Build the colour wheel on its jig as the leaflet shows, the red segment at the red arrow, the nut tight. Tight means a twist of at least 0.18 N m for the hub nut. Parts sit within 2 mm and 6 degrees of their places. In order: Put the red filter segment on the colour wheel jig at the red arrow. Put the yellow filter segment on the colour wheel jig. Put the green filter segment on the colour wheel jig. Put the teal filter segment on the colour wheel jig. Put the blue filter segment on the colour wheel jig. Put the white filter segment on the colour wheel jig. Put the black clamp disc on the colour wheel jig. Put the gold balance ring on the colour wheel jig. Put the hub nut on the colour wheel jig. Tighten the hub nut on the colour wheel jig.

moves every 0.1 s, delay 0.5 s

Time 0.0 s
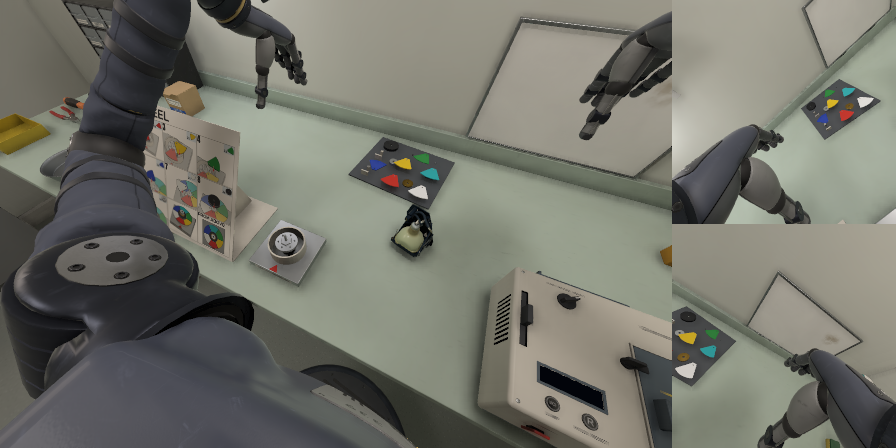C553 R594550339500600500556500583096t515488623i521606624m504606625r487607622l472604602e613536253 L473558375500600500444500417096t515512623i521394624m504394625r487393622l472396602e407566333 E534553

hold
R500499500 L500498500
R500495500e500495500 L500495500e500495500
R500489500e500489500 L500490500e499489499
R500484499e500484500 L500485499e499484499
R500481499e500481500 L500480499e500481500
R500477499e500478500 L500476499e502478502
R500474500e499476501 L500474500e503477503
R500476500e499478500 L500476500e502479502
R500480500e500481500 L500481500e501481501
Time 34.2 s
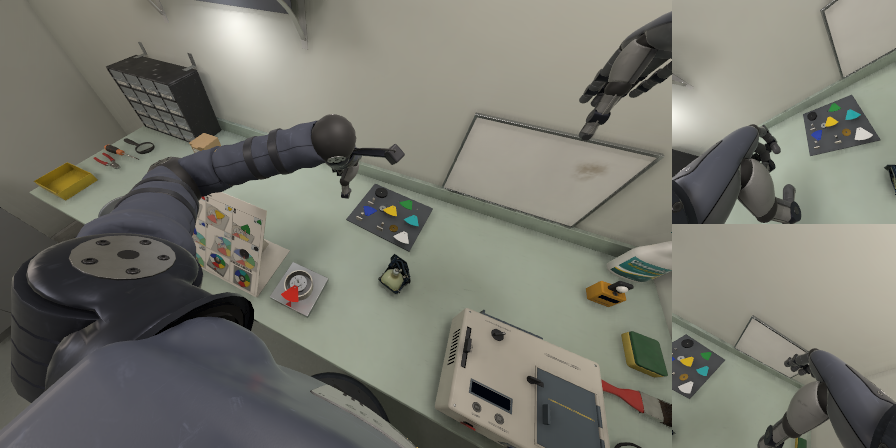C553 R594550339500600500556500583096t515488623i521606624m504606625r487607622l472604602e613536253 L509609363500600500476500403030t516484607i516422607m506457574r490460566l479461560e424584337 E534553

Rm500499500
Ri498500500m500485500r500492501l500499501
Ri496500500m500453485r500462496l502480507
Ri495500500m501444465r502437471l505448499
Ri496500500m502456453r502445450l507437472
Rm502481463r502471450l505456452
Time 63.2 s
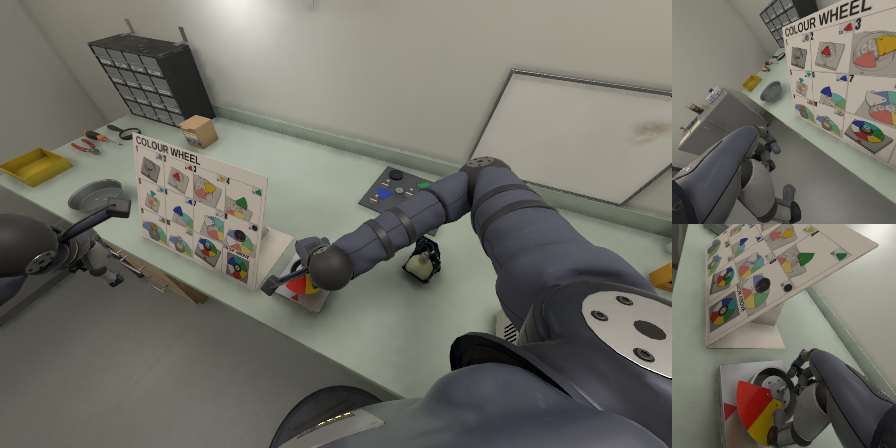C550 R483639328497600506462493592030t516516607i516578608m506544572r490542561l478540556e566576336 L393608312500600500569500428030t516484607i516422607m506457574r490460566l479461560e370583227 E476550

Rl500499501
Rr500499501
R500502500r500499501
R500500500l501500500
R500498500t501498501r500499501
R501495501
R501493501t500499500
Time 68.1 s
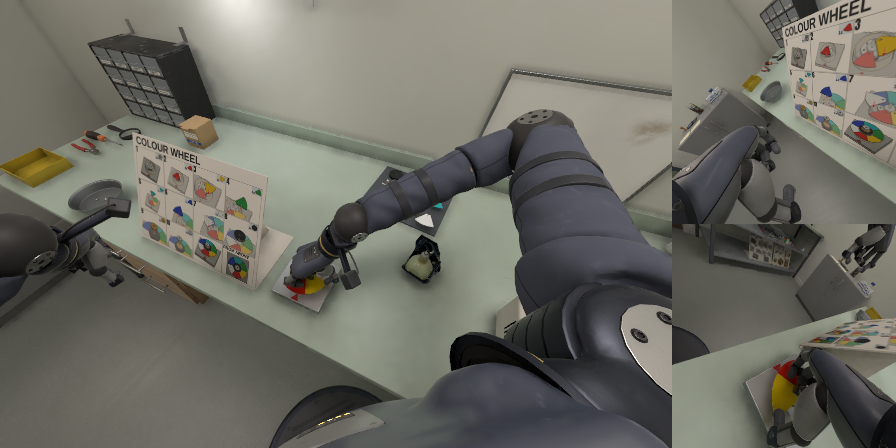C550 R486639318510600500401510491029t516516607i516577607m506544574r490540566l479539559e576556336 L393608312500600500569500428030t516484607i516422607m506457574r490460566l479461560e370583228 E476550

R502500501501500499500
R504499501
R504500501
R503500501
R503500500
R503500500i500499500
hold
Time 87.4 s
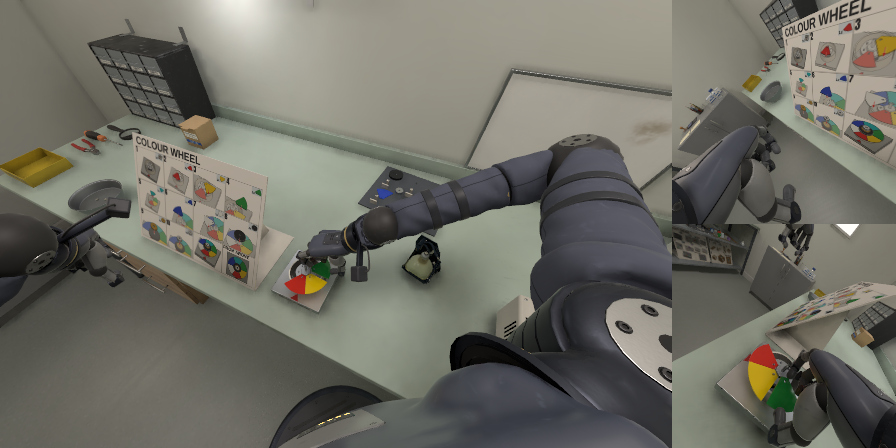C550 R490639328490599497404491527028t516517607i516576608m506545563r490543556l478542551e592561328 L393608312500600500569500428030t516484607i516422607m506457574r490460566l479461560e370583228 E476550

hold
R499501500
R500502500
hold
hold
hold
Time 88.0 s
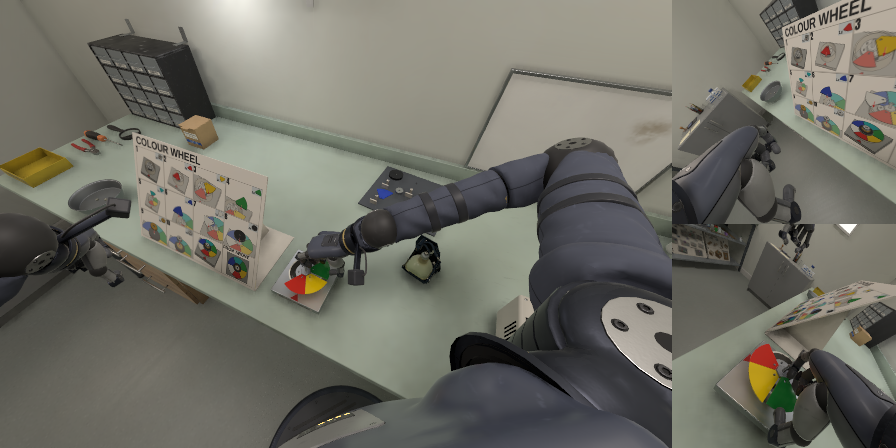C550 R490639328491600499405491529028t516517607i516576608m506545563r490543556l478542551e591563329 L393608312500600500569500428030t516484607i516422607m506457574r490460566l479461560e370583228 E476550

hold
hold
R499501500
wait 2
R500502500
hold
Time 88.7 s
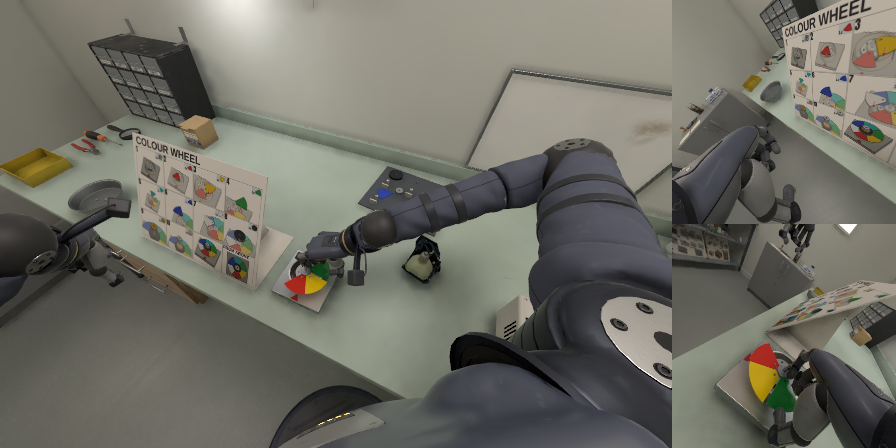C550 R490640328490600499405491529028t516517607i516576608m506545563r490543556l478542551e591563329 L393608312500600500569500428030t516484607i516422607m506457574r490460566l479461560e370583228 E476550

Rt500504499i501496499
Rt500501500i500499500
Rt500499500i500501500
Rt500498500i500502500
hold
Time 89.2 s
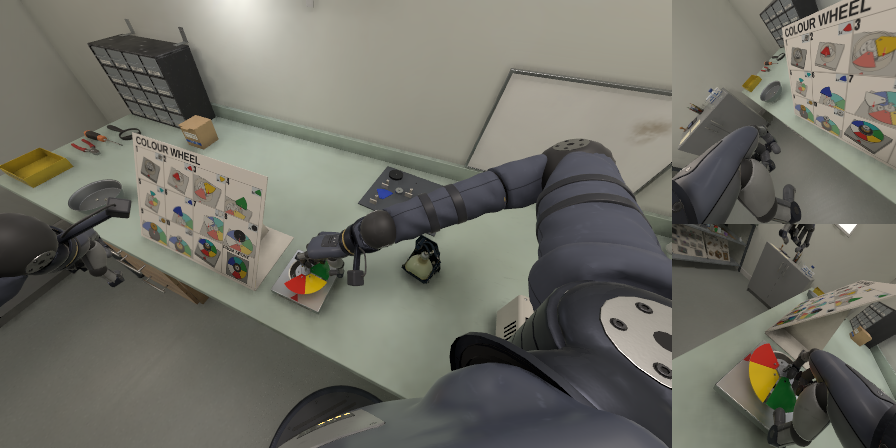C550 R489640328490600499405491529028t516517607i516576607m506545563r490543556l478542551e591563329 L393608312500600500569500428030t516484607i516422607m506457574r490460566l479461560e370583228 E476550

hold
Ri499502501
hold
Ri499502501
R499498500i499503501
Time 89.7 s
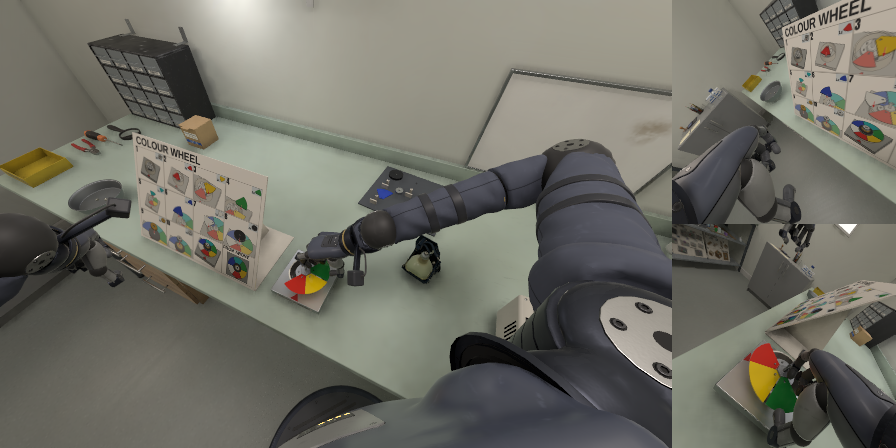C550 R489640328490600499405491529030t516516607i516576606m506545563r490543556l478542551e591563329 L393608312500600500569500428030t516484607i516422607m506457574r490460566l479461560e370583228 E476550

R499496500
R499494500m500500501r500500501l500499501
R501494501500500499500i500499500m500499505r500499502l500498504
R504496501500500497500m500498507r500498506l500499503
R507498501500500494500m500498508r500499504l501498505
R508499501500500493500m500500506l500500503e494488504
R508499501499500492500m500500504r500498503l500500503
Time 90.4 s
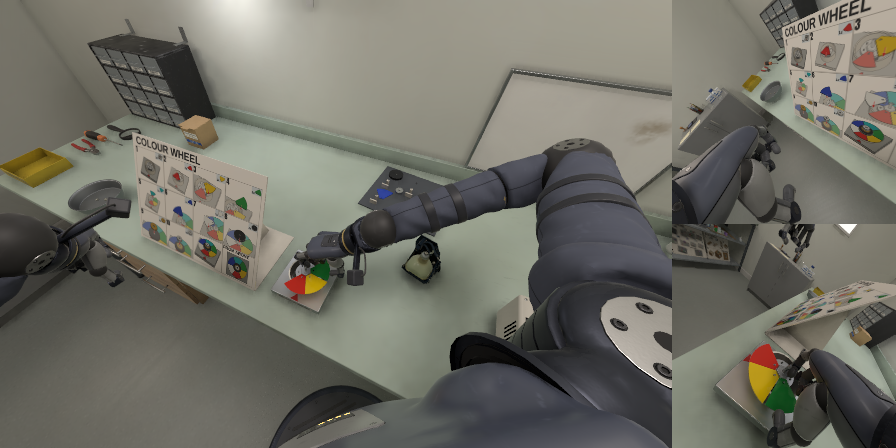C550 R489639328490600499405491529032t516515607i516579607m506545563r490543556l478542551e591563329 L393608312500600500569500428030t516484607i516422607m506457574r490460566l479461560e370583228 E476550

R508499501499500492500m500500503r500498504l500500502
R508500501500500493500
R506503500500500496500m500500501r500500502l501500501
R502505499t500501500r500501501l501500501
R500505500r500501501
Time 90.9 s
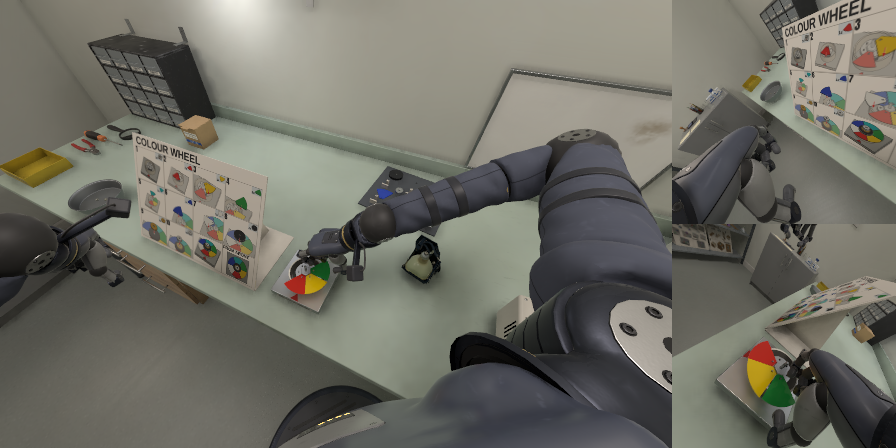C550 R492638328498600499404498529031t516515607i516578608m506543571r490541561l478540556e590559330 L392607312500600500569500428030t516484607i516422607m506457574r490460566l479461560e370583228 E476550

R500503500
R500502500l500499501
R500502500
hold
hold
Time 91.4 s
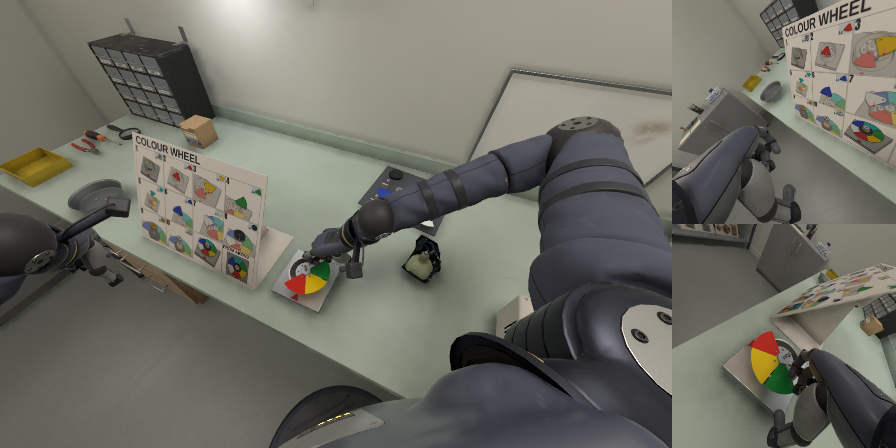C550 R496638329507600498405507529031t516515607i516578608m506543574r490539565l478540558e589556331 L393607312500600500569500428030t516484607i516422607m506457574r490460566l479461560e370583228 E476550

Ri500501501
hold
R501500499
R501498499
R500496499
R500493500
R500493500
R500495500
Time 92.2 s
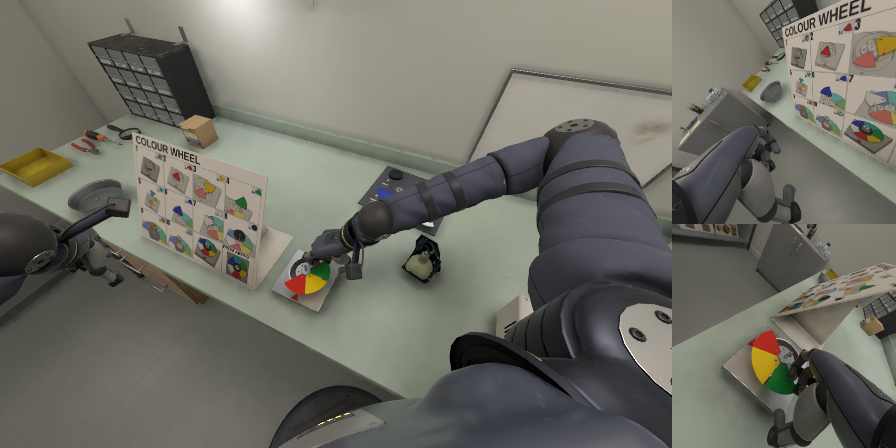C550 R495639329507600498405507529029t516516607i516578607m506543574r490540566l478539559e588556331 L393607312500600500569500428030t516484607i516422607m506457574r490460566l479461560e370583228 E476550

hold
hold
hold
hold
hold
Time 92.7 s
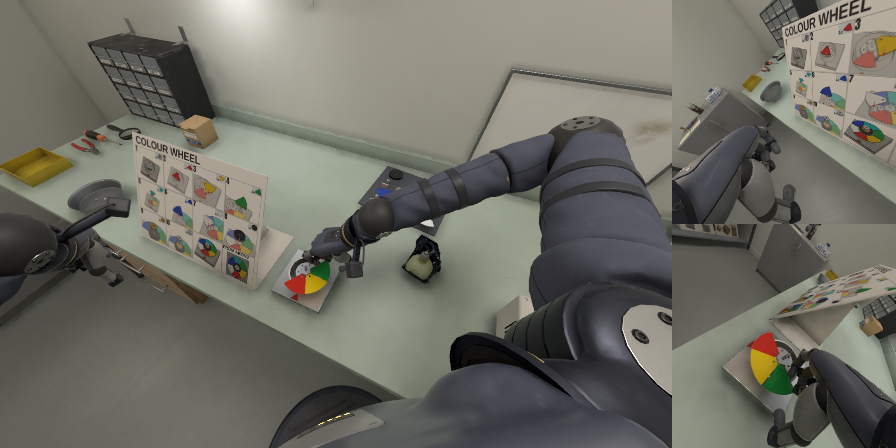C550 R496637328507600498405507529030t516516607i516579608m506543574r490540566l478539559e589555330 L393607312500600500569500428030t516484607i516422607m506457574r490460566l479461560e370583228 E476550

R500489500500501500500
R502477500500504500500
R509465506501513500500
R518459514502522500500
R529465523502526500500e530489479
R537477530502527500500e531494476
R542487534502527500500e530500474
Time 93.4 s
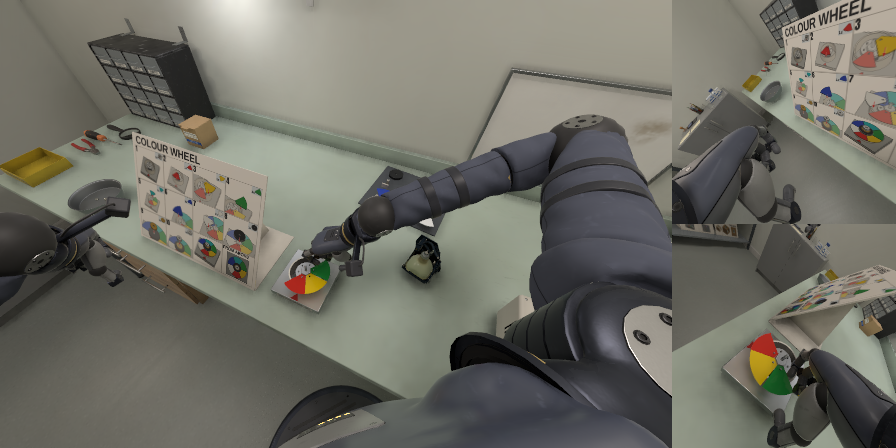C550 R496635328507600498405507530030t516516607i516579608m506543574r490540566l478539559e590554330 L393607312500600500569500428030t516484607i516422607m506457574r490460566l479461560e370583228 E476550

R543492534502527500500e527502475
R543495533501527500500
R543497534502527500500
R543499534502526500500
R542500534501526500500
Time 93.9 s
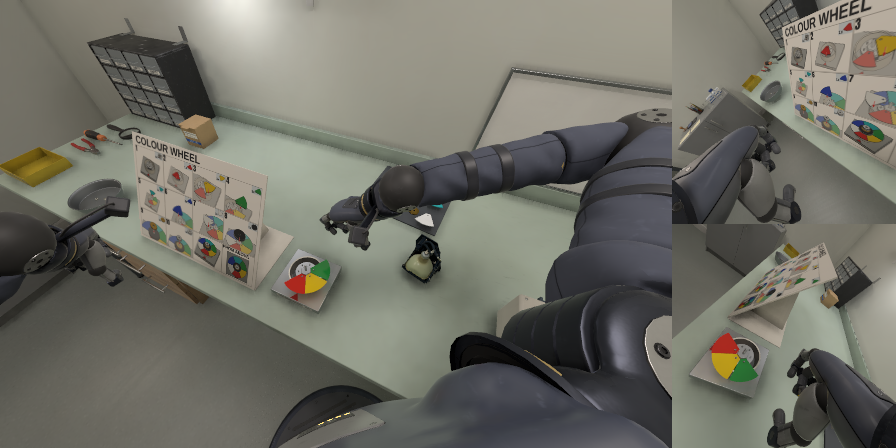C550 R507618338506600499422505563030t516516607i516579608m506543574r490540566l478539559e602549321 L393607312500600500569500428030t516484607i516422607m506457574r490460566l479461560e370583228 E476550

R542499535501527500500
R543499536502527500500
R543499537502527500500
R543500537501527500500
R542504536501527500500e496497505
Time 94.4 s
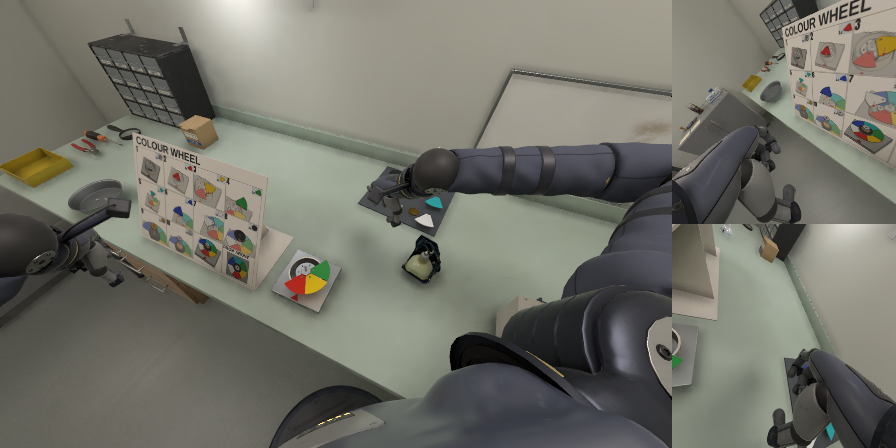C550 R530615356504600499462502592030t516516607i516579608m506543574r490540566l478539559e614552309 L393608312500600500569500428030t516484607i516422607m506457574r490460566l479461560e370583228 E476550

R542508534501527500500e493496507
R542513532501527500500
R539520530501527500500
R533529527501526500500
R525536523501525500500
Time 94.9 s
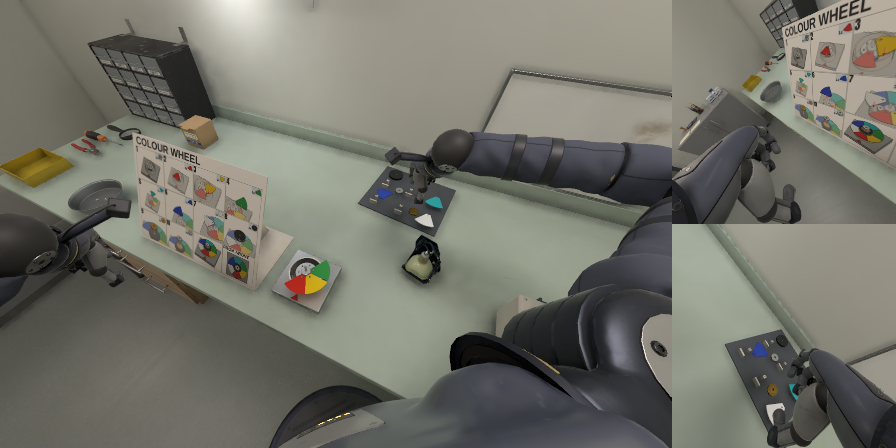C550 R553615375502600499511501599030t516516607i516579608m506543574r490540566l478539559e616553306 L393608312500600500569500428030t516484607i516422607m506457574r490460566l479461560e370583228 E476550

R516538515501522500500
R509537508501519500500e478507522
R505532503501514500500
R502524501501510500500
R501517499
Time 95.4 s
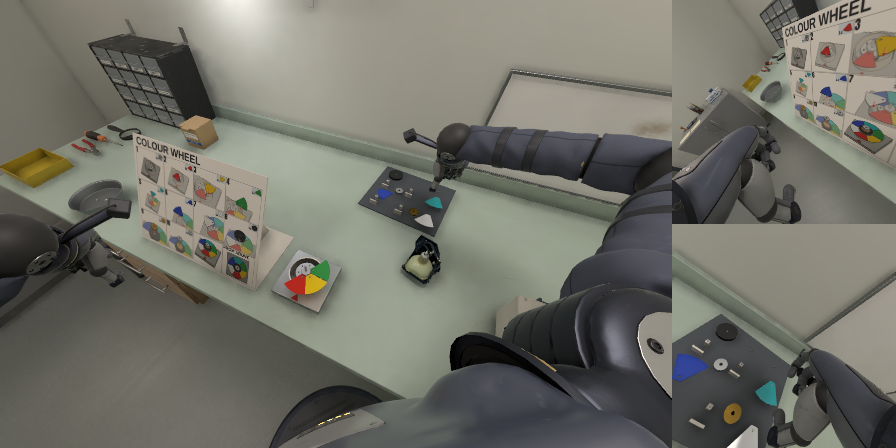C550 R573622390501600499554500584030t516516607i516579608m506543574r490540566l478539559e611553313 L393608312500600500569500428030t516484607i516422607m506457574r490460566l479461560e370583228 E476550

R500510499
hold
R500501500
hold
hold
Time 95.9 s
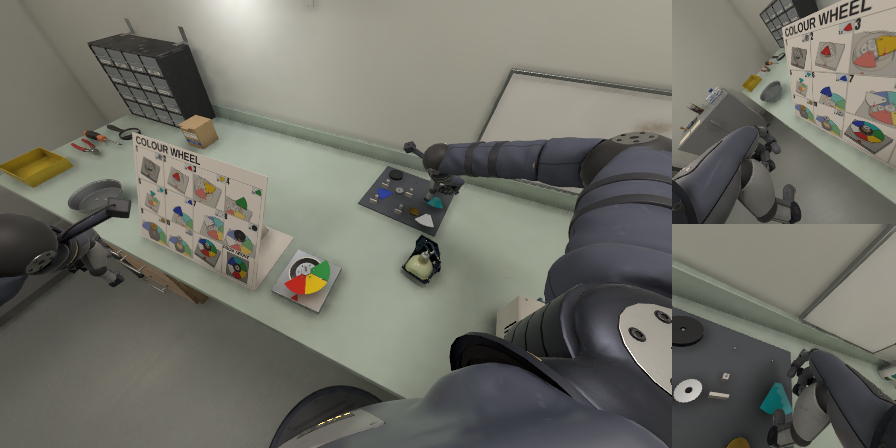C550 R580642396500600500580500560030t516516607i516579608m506543574r490540566l478539559e601557322 L393608312500600500569500428030t516484607i516422607m506457574r490460566l479461560e370583227 E476550

hold
Rt499498502i499501502
R501500499
R502502499t500498501
R502505499
R501506500
R500505500
R500503499
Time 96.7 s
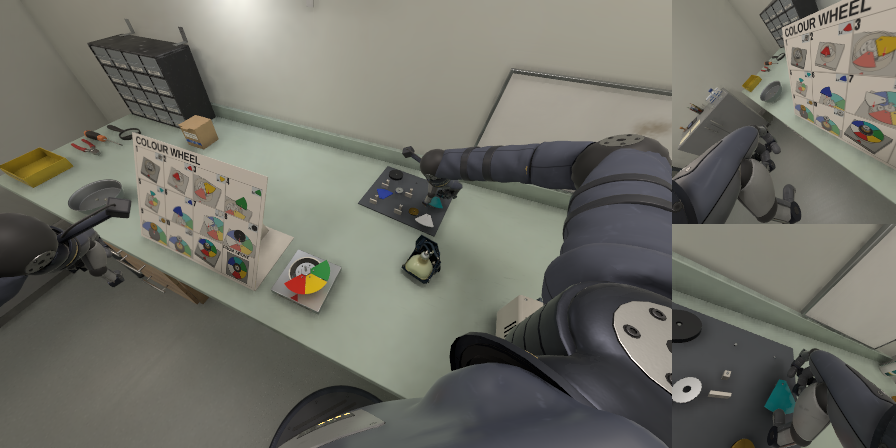C550 R580645396500600500581500559031t515515608i516579609m506543574r490540566l478539559e600558323 L393608312500600500569500428030t516484607i516422607m506457574r490460566l479461560e370583228 E476550

R500502499
hold
hold
hold
hold
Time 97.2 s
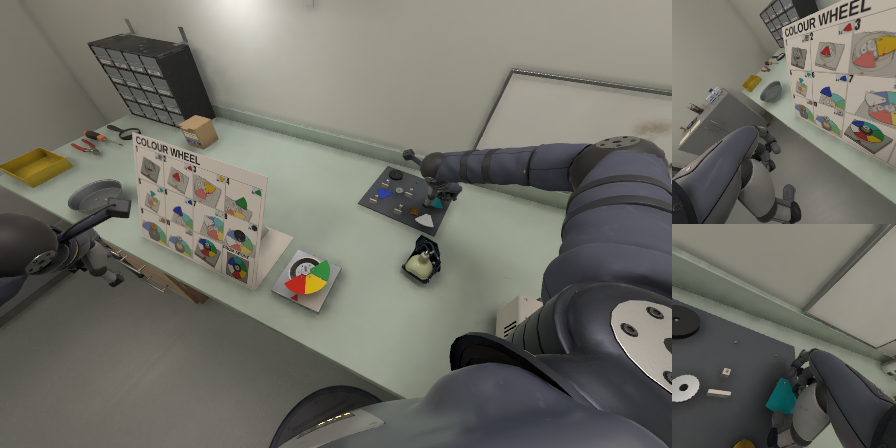C550 R581647396500600500581500559033t516514609i515580610m506543574r490540566l478539559e600559323 L393608312500600500569500428030t516484607i516422607m506457574r490460566l479461560e370583227 E476550

hold
R500500500
R500501500
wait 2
Rt500501499i500499499
Rt500503499i500497499m500500499r500500499l501500499
Rt501504498i501497498m500501500r501500500l501500500
Rt501505498i501496498m500501500r500500501
Rt500502499m500500501r500500501
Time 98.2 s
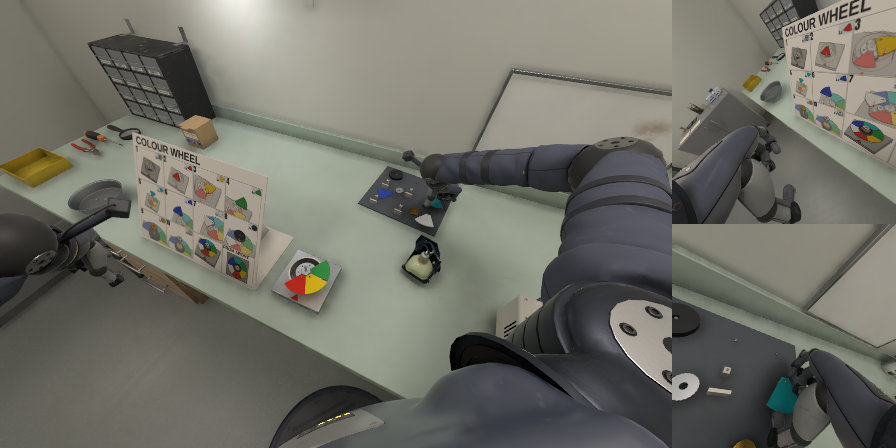C550 R581648396500600500581500559032t516514608i515579609m506543574r490540566l478539559e600559323 L393608312500600500569500428030t516484607i516422607m506457574r490460566l479461560e370583228 E476550

Rt500500501i499500500
Rt500501500i500499500m500499497r500500497l500500498
hold
Rt500504499i500496499r500500497l500500497
Rt500504499m500500497r500500497l500500497
Rm500500497r500500497
Rm500500497l500501498
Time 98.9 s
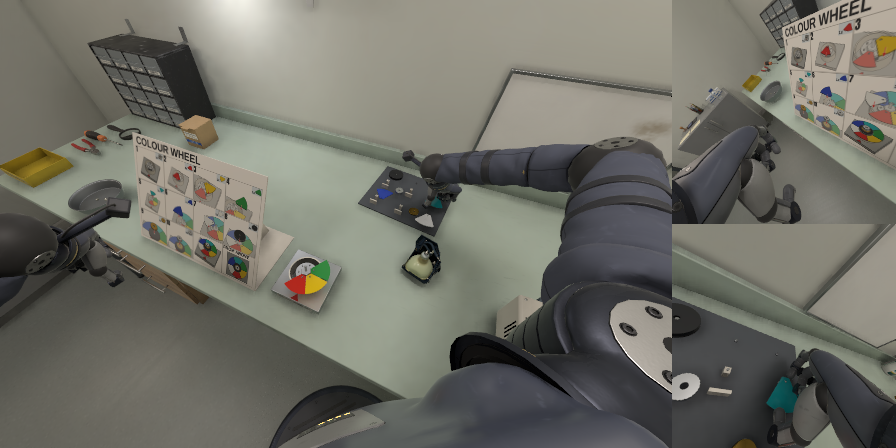C550 R581648396500600500581500559028t516517607i516576607m506544575r490540566l479539559e600559323 L393608312500600500569500428030t516484607i516422607m506457574r490460566l479461560e370583228 E476550

Rm500500497r500501498
Rm500501498l500501499
R500499500
R501498500m500501499r500501499l500501499
R501496500
R501494500
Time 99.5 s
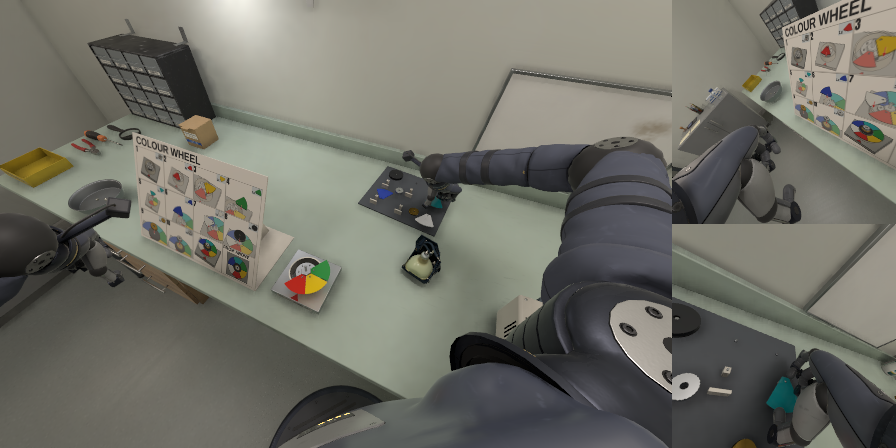C550 R581647396500600500581500559027t516517607i516576608m506543568r490540561l478540555e600559323 L393608312500600500569500428030t516484607i516422607m506457574r490460566l479461560e370583228 E476550

R500493500
R499493500
R499495500
hold
hold
hold
